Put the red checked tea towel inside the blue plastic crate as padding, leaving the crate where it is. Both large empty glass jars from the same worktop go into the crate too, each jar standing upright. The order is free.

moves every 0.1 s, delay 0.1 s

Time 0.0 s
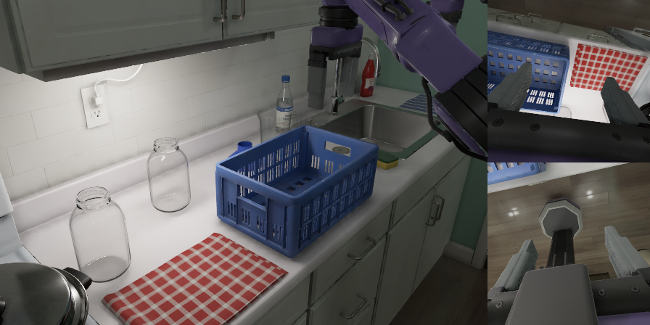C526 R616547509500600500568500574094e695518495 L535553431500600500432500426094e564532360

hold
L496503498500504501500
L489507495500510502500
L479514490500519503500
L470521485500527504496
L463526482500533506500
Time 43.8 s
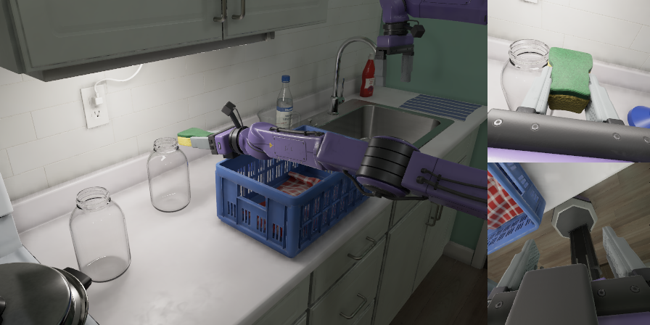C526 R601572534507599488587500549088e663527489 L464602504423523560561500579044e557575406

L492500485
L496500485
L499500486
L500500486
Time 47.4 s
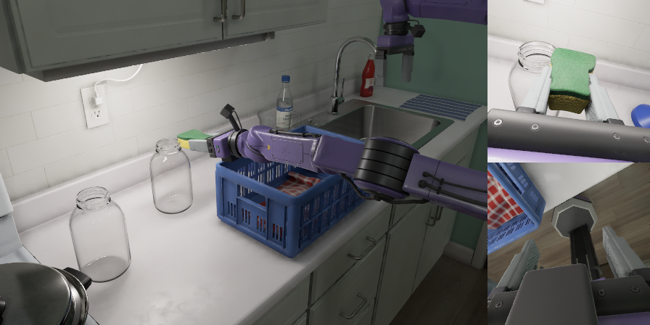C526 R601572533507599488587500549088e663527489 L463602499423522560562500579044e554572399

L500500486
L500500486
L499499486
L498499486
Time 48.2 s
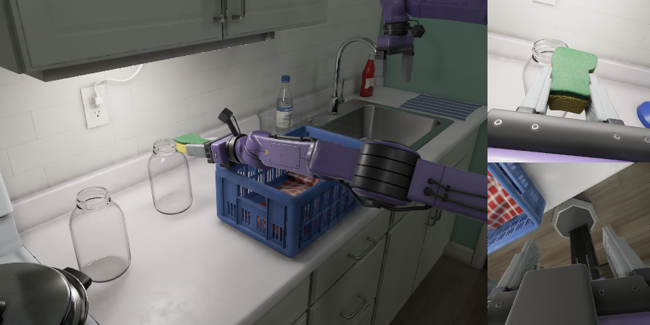C526 R601572534507599488587500549088e663527489 L463602490423522560562500579044e550569390

L497500486
L507500484
L517500484
L519500487
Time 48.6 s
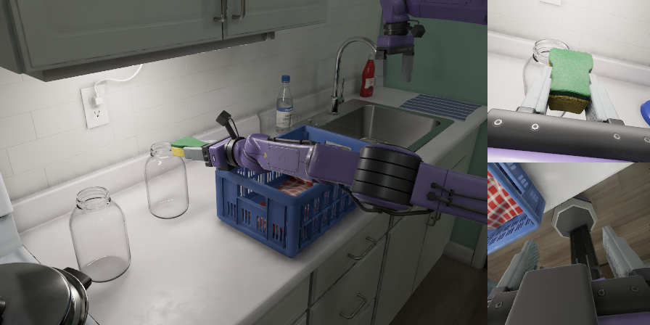C526 R601572534507599488587500549088e663527489 L462602486423522560561500579044e549569385

hold
hold
hold
hold
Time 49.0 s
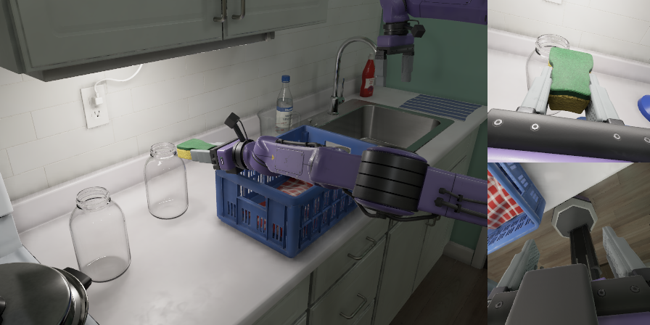C526 R601572533507599488587500549088e663527489 L467601483423522560561500579044e548567379

L500500500
L503500504
L508499511501499499500
L510500520501498499500
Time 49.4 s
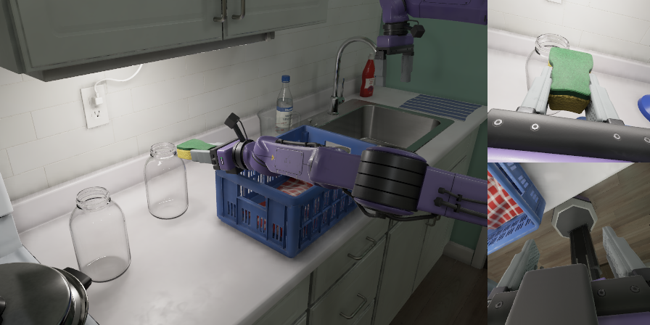C526 R601572534507599488587500549088e663527489 L467602483423522560561500579044e548567379

L509500527
L502501529500498500500
L493500527
L486500522
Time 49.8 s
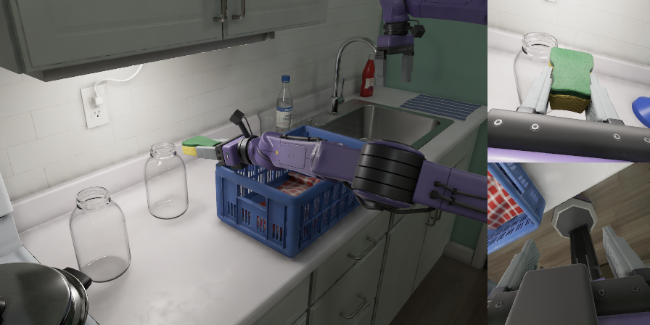C526 R601572534507599488587500549088e663527489 L470602490422523559560499580044e549567386

L483499518
L484499510
L486499501
L488499492
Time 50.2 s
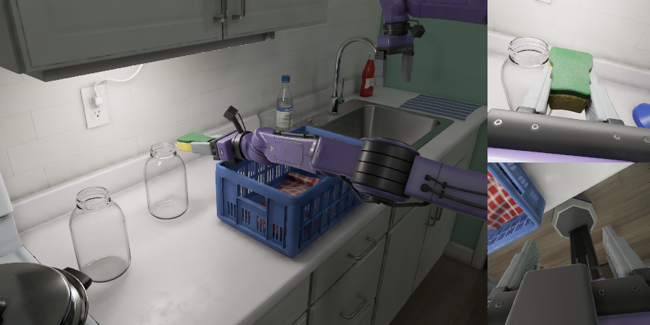C526 R601572534507599488587500549088e663527489 L465602496422523558559499580044e552571396

L489500487
L491500484
L495500485
L498500485
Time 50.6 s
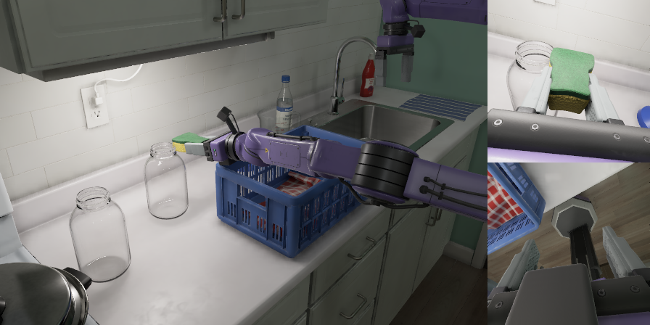C526 R601572534507599488587500549088e663527489 L461602494422523558560500580044e552571395

L501500486
L501499486
L500499486
L499499486
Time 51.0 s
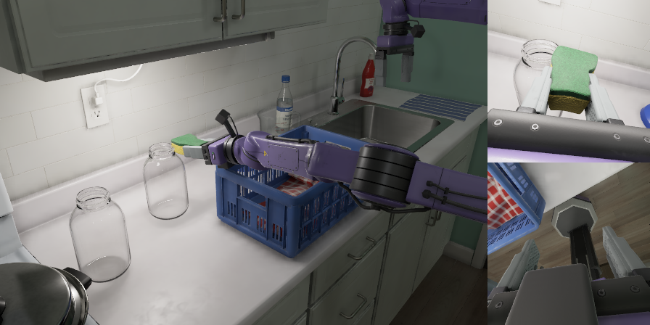C526 R601572534507599488587500549088e663527489 L461602489422522558560500580044e550570390

L498500486
L498501486
L497501486
L497500487
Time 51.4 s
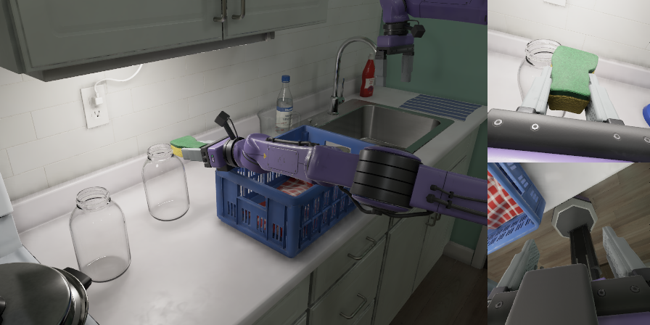C526 R601572534507599488587500549088e663527489 L461602485422522558560499580044e549569385

L496500487
L503500486
L514500483
L520500484
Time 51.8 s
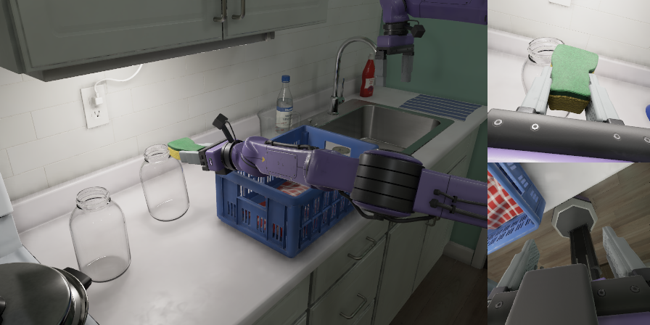C526 R601572534507599488587500549088e663527489 L460602481422522558560499580044e548569381

L517500489
L510499495
hold
hold
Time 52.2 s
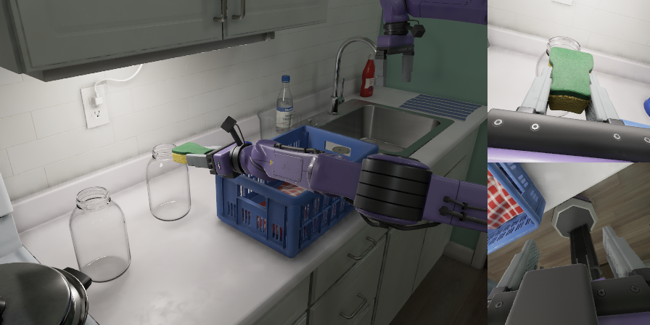C526 R601572533507599488587500549088e663527489 L465602477422522558559499580044e547567374

hold
hold
hold
hold
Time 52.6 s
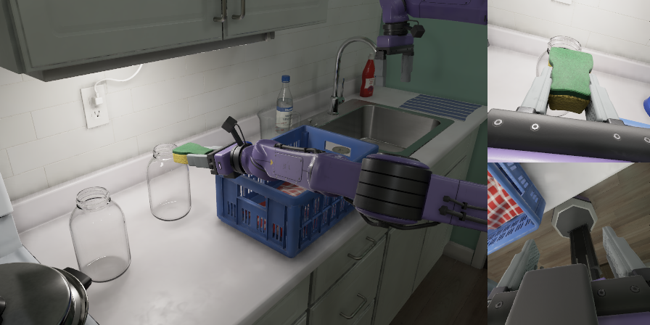C526 R601572534507599488587500549088e663527489 L465602477422523558559499580044e547567374

hold
hold
L502499500
L510493499e502490495
L521485498
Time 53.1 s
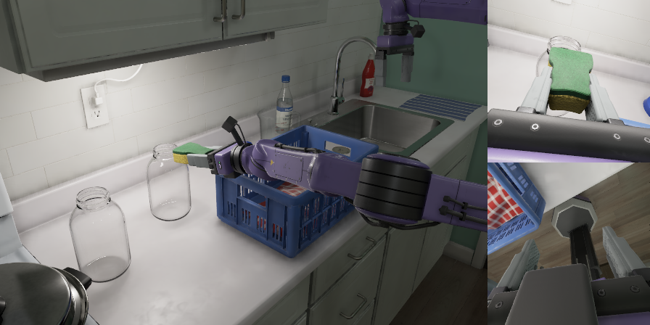C526 R601572534507599488587500549088e663527489 L466602477422523558559499580044e547567374

L536474498
L548467498
L558463499
L563464501499501500500
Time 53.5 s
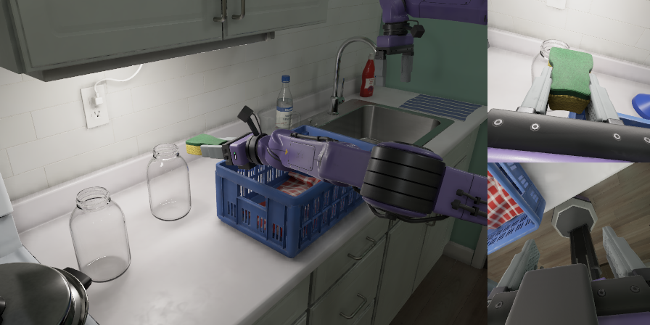C526 R601572534507599488587500549088e663527489 L476594477422522558559499580044e548561370

L568470506499503499500
L570477512499505499500
L572485518499507499500
L573492522499508499500
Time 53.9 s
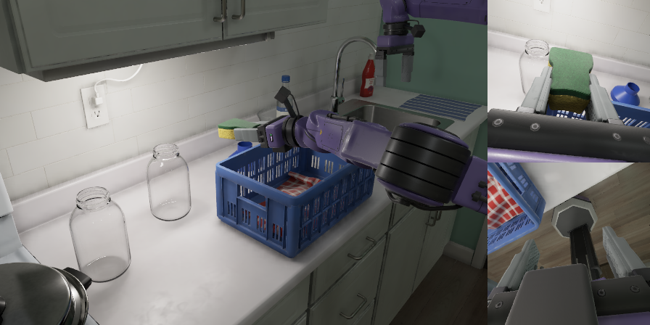C526 R601572533507599488587500549088e663527489 L497585478424523560562499579044e551553365

L574496524499509500500
L574499525499510500500
L574499526499510500500
L574500526499510499500
